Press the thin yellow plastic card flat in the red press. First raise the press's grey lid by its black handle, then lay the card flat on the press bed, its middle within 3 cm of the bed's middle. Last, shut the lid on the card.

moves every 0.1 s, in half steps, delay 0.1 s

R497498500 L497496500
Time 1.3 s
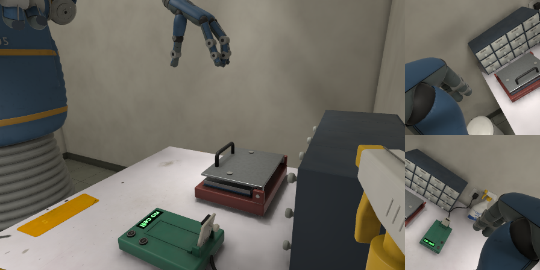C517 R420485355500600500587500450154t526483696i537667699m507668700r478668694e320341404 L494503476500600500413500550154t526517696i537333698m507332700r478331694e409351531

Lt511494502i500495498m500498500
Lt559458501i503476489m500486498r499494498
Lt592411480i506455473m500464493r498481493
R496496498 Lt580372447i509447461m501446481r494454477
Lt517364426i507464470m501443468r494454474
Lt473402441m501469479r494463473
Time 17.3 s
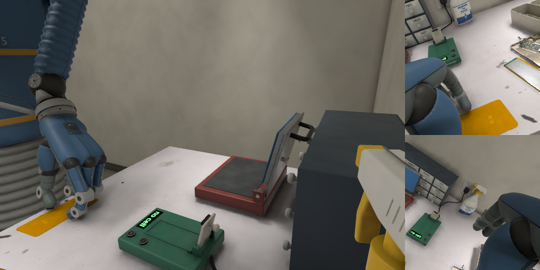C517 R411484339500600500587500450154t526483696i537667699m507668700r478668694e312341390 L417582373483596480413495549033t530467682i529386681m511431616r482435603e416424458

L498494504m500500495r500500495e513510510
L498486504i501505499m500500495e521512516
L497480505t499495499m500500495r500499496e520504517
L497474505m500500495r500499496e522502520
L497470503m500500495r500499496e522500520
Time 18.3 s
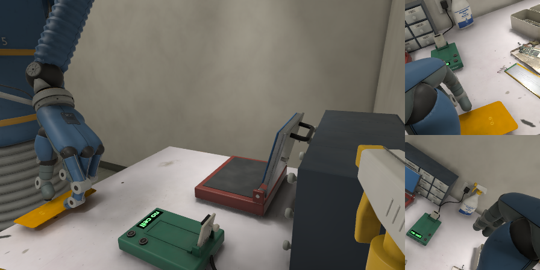C517 R411484339500600500587500450154t526483696i537667699m507668700r478668694e312341390 L417576373484597480413496550032t529466683i530386681m511429602r482432590e422422464

hold
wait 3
L501498504
hold
hold
hold
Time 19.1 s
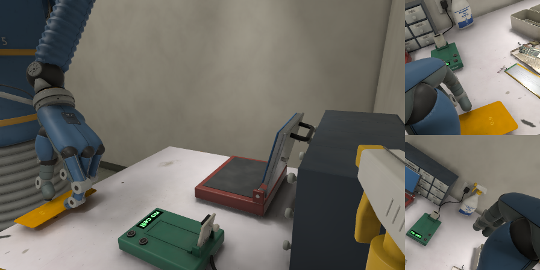C517 R411484339500600500587500450154t526483696i537667699m507668700r478668694e312341390 L417576373483597480413495550033t529466683i530386681m511428602r482431590e423422464

L525486511t501495499
L554472520
L587458528
L604452535
L613450538
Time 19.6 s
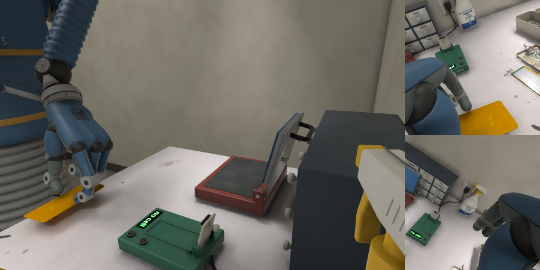C517 R411484339500600500587500450154t526483696i537667699m507668700r478668694e312341390 L424573375484597480413496550033t530466683i530386681m511428602r482431590e425419467

L617450539
L623456540
L624464541
L627476541
L628486543e530510538
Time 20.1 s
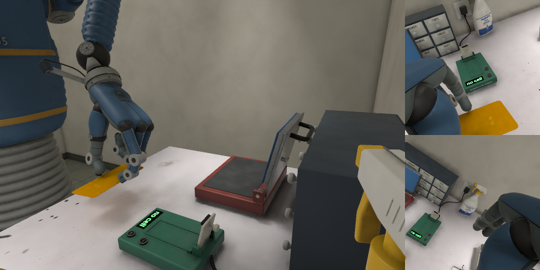C517 R411484339500600500587500450154t526483696i537667699m507668700r478668694e311341390 L448565382483596480414495550033t530466683i530386681m511428602r482431590e432411479

L630494545
L633498545
L633500545
L633500545
L631500543
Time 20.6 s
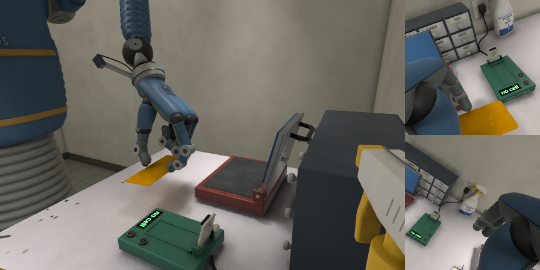C517 R411484339500600500587500450154t526483696i537667699m507668700r478668694e311341390 L477564391482596480414494550033t530466683i530386681m511428602r482431590e438413487

L631500543
L631500543
L628502543
L626504540
L621506534
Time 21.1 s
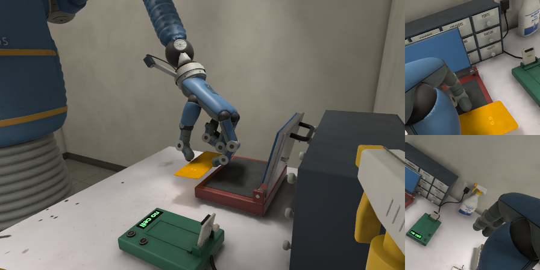C517 R411484339500600500587500450154t526483696i537667699m507668700r478668694e311341390 L504565400481596480414493551033t530466683i530386681m511428602r482431590e440420488

L595518516
L568528497
L535536486
L514534486
L502524490
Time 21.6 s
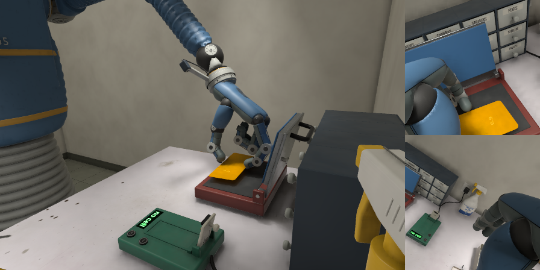C517 R411484339500600500587500450154t526483696i537667699m507668700r478668694e311341390 L520571401481596480414493551033t530466683i530386681m511428602r482431590e440434484

hold
L497502500
hold
hold
Lt501496499i500503499
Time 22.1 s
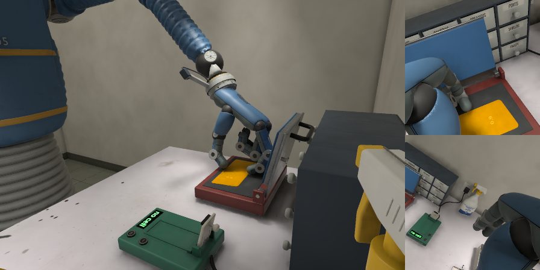C517 R411484339500600500587500450154t526483696i537667699m507668700r478668694e311341390 L521573400483596480413495550033t530466683i530386681m511428602r482431590e440435483

Lt500499500i500501500
Lt500501502i500499502
Lt499502504i499498504
Lt499501503i499498504
hold
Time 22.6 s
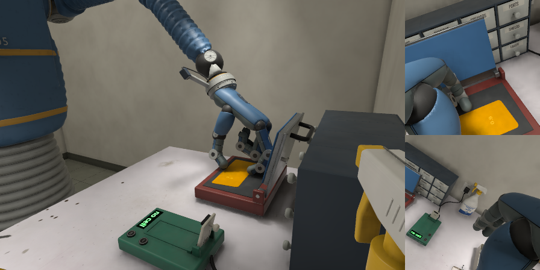C517 R411484339500600500587500450154t526483696i537667699m507668700r478668694e311341390 L521572400483596480413495550034t530466685i529384684m511428602r482431590e440435483

L494502505t499501501
L494484505t498502501i500498501
L492460506t496503502
L493424511t496504502i500498501
L497390515t501501500i500499501m500502507r500503506
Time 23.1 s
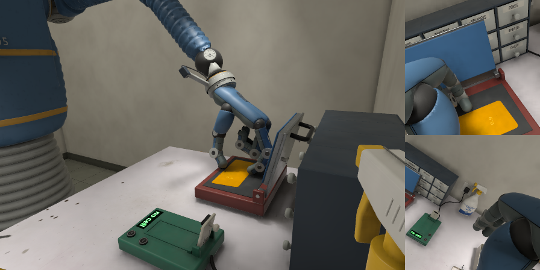C517 R411484339500600500587500450154t526483696i537667699m507668700r478668694e311341390 L521571400483597480413495550035t527467687i529383686m511428602r482431590e440433484

L498370523t503499498i500500501m500503511r500504510e477410491
L498360525t502499498m500503512r500504511
L501356526m500500510r500501509
L504358526m500499507r500500506
L502378524r500500504
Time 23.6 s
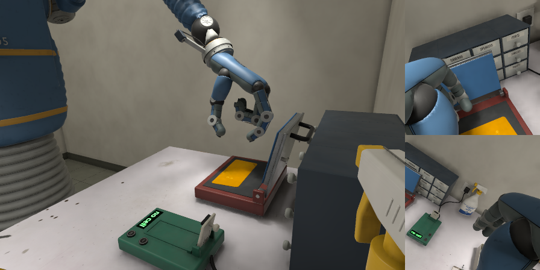C517 R411484339500600500587500450154t526483696i537667699m507668700r478668694e311341390 L520544403485597479413497549035t528467686i529383687m511431616r482435603e436406487

L501404520m500499502
L499440514
L499468508
hold
hold
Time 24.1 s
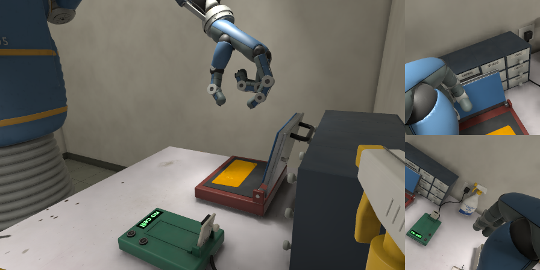C517 R411484339500600500587500450154t526483696i537667699m507668700r478668694e311341390 L521529406484597480413496550035t528467686i529383687m511430619r482436606e432398487

hold
hold
hold
hold
L498496504
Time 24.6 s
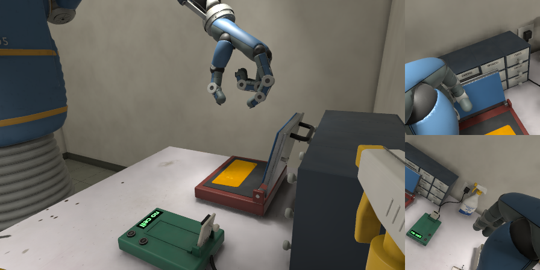C517 R411484339500600500587500450154t526483696i537667699m507668700r478668694e311341390 L521529406483597480413495550035t528467686i529383687m511430619r482436606e431398487

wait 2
Lt507497501i499494501m500500502
Lt544477501i500475503m499501524r500501511
Lt575448486i504425493m496454572r498487552
Lt577420462i513408476m496370568r492421583
Lt539406442i516424467m498339520r489352549
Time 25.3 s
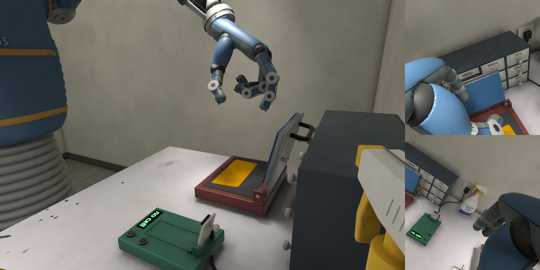C517 R411484339500600500587500450154t526483696i537667699m507668700r478668694e311341390 L521529406483596480413495550038t590434682i530329689m508411675r480433642e432398487

Lt491415443i514463474m501381476r491356498
Lt473447466i507486486
Lt483481488i503498497m501491493r499478485
Lt492504510i503510511m500531518r500511508
Lt490519522i503527524m501620523r504578530
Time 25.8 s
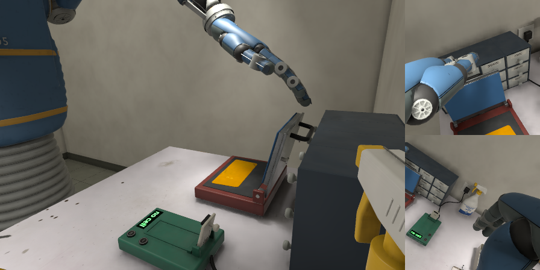C517 R411484339500600500587500450154t526483696i537667699m507668700r478668694e311341390 L521529406483596480413495550039t597339621i547276659m508271677r470281667e432397487

Lt476528527i504536528m501664464r510646493
Lt464530520i502537524m502626410r511638428
Lt472520511r505579409
Lt483507501i499513507r502517442
Lt497505502i499506502m500500490
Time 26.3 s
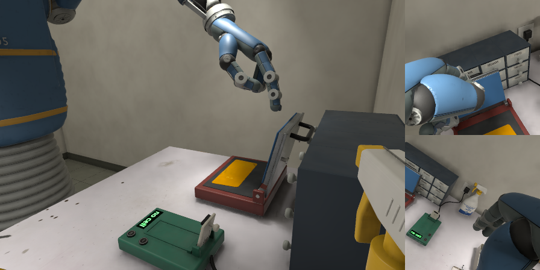C517 R411484339500600500587500450154t526483696i537667699m507668700r478668694e311341390 L521529406483597480413495550000t557373651i550321692m510436607r482441604e431398487

Lt500504501m500499496r500499491
L513494500501500502500t500504501i500501500
L537490495503500503500t500502500
L559484486504500505500t499500500
L572484483505500506500
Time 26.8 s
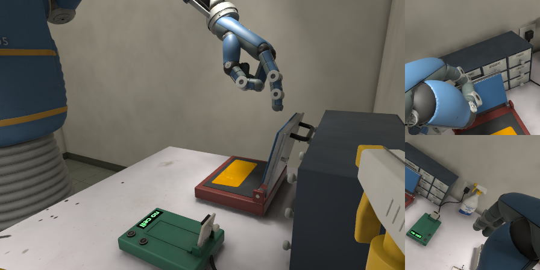C517 R411484339500600500587500450154t526483696i537667699m507668700r478668694e311341390 L526528405481596481414493550000t557376651i550324693m510435603r482440595e432402484

L575484481505500506500
L564498485505500503500
L546518490504498502500
L521534497502498499500
L504542502
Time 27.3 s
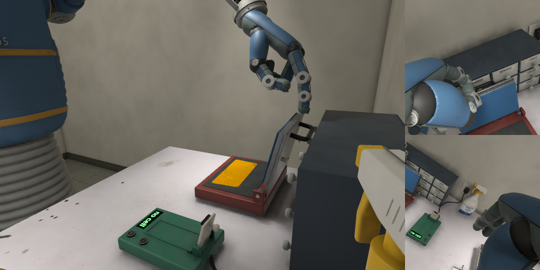C517 R411484339500600500587500450154t526483696i537667699m507668700r478668694e311340390 L538529402476596486414486550000t556376651i550324693m510435603r482440595e436424480

L492544506
L489544509
L489542509
L491534508
L480518514497500497500i500502501
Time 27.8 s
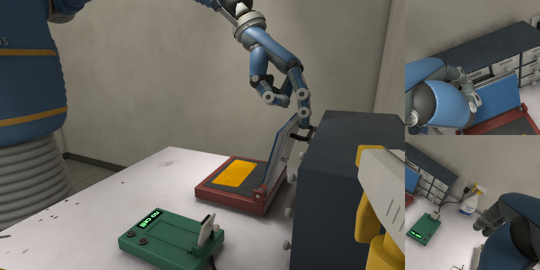C517 R411484339500600500587500450154t526483696i537667699m507668700r478668694e311340390 L537538403478596485414488549000t556376651i550322692m510435603r482440595e437427480

L463500524496500495500
L448492534494500490500i500504502e493424511
L437498540493500485500i499506503e500414537
L439508539490500482500i499507503e519434563
L448516534490500482500e539466585
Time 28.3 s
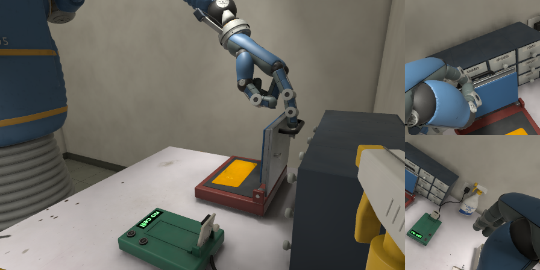C517 R411484339500600500587500450154t526483696i537667699m507668700r478668694e311340390 L530539407485597481413496549000t556376651i551323693m510435603r482440595e436413483

L459522529490502485500
L464526525491502487500i500501500
L467526523488502486500i500497499
L468526522487502485500i500495498e566588643
L470528523484502482500i501494498e556604634
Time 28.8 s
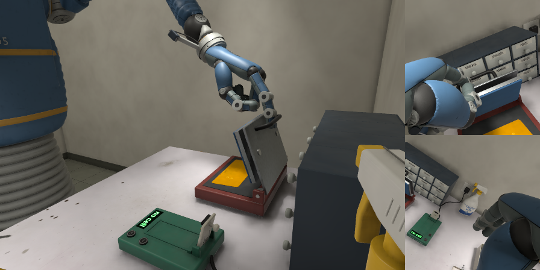C517 R411484339500600500587500450154t526483696i537667699m507668700r478668694e311341390 L522544411500597474414513549000t556376651i549330696m510435603r482440595e450412517

L470528523483502480500i501493497
L465536524481502474500i501492497
L461546525477502470500i501491496
L460556527475500464500i501489496
L460564527473500460500i501488495
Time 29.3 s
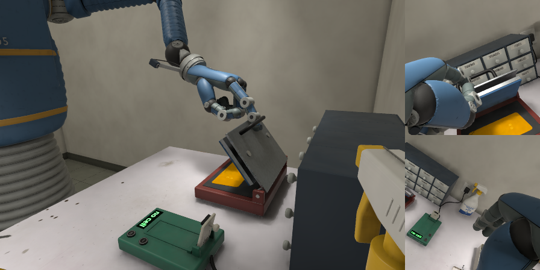C517 R411484339500600500587500450154t526483696i537667699m507668700r478668694e311341390 L514553416519591464419536547000t556376651i550330695m510435603r482440595e457437542

L461568522473500460500i501488495
L464570520475498458500i501488495
L465574517478498461500i501487495
L463578518480496464500i501486494
L463574515483496470500i501485494e472622476
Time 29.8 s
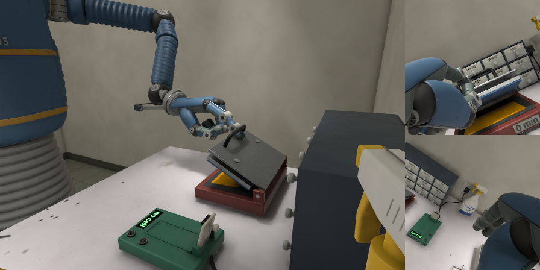C517 R411484340500600500587500450154t526483696i537667699m507668700r478668694e311341390 L508568420543577453433563540000t556376651i550328694m510435603r482440595e454466549

L466566513485496476500
L472554511490496482500i501485494
L478542508i501486494
L478528508495498494500
L475516511i501486493
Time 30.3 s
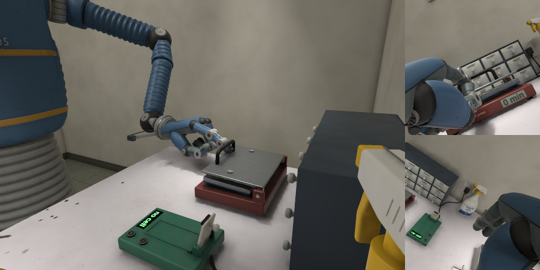C517 R411484340500600500587500450154t526483696i537667699m507668700r478668694e311341390 L503580423552569450440571536000t556376651i550326694m510435603r482440595e450480546

L466502516
L454492523500500503500
L443472532502500506500i501491496e504482533
L435450537506500510500i502493496e510458552
L426432539509500513500i500509505e512444561
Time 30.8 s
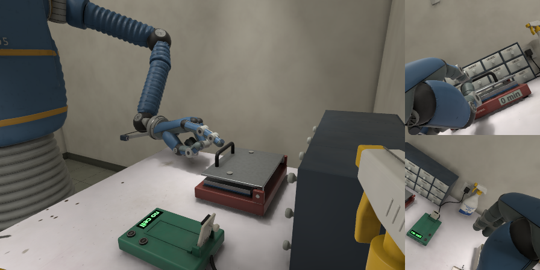C517 R411484339500600500587500450154t526483696i537667699m507668700r478668694e311341390 L496578427552569450439571534000t556376651i551311687m510435603r482440595e450481549

L423422539510502515500i499513506
L426426537509502516500i498513506
L436436533506502513500
L454456523505502509500i500502501
L472476513
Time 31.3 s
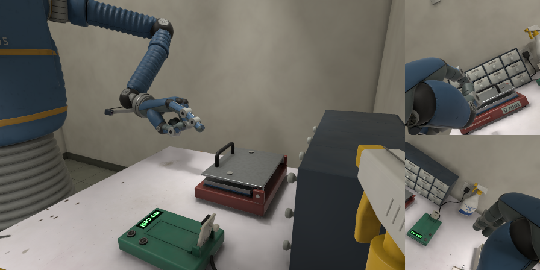C517 R411484340500600500587500450154t526483696i537667699m507668700r478668694e311341390 L481563435546576454432563538000t556376651i550324693m510435603r482440595e452467563

L485492505503502503500
hold
hold
hold
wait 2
L499500498
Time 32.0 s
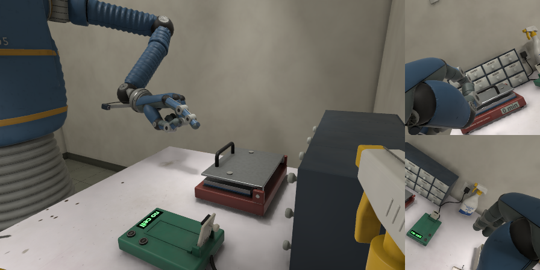C517 R411484340500600500587500450154t526483696i537667699m507668700r478668694e312341390 L479563436544578455432562539000t556376651i550324693m510435603r482440595e452466563

L497500497
hold
hold
hold
hold
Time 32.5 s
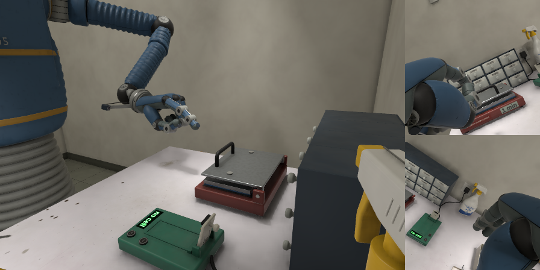C517 R411484339500600500587500450154t526483696i537667699m507668700r478668694e312341390 L479563436544578455432562539000t556376651i550324693m510435603r482440595e452466563

hold
hold
hold
hold
hold
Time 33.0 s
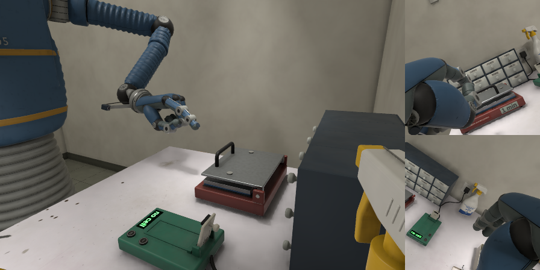C517 R411484339500600500587500450154t526483696i537667699m507668700r478668694e312341390 L479563436544578455432562539000t556376651i550324693m510435603r482440595e452466563

hold
hold
hold
hold
hold
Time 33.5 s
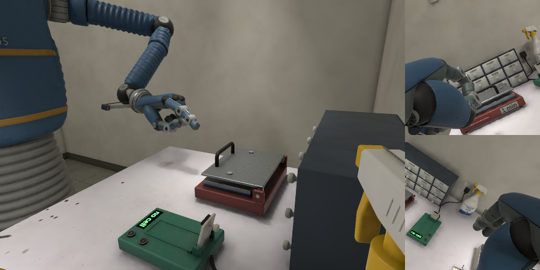C517 R411484339500600500587500450154t526483696i537667699m507668700r478668694e312341390 L479563436544578455432562539000t556376651i550324693m510435603r482440595e452466563

done
